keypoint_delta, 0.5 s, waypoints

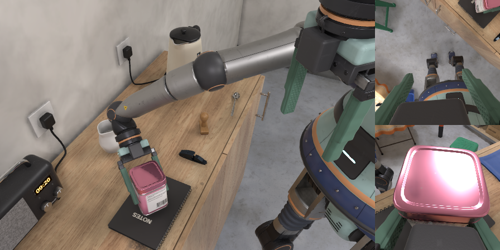R -94 687 456, 38 62 -69, -88 1 -47, 73. L 157 271 281, 0 100 0, -35 0 94, 80. Camera 764, 0 69 72, 100 0 0

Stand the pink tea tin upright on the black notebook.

R501513500491500494508499504 L500501500
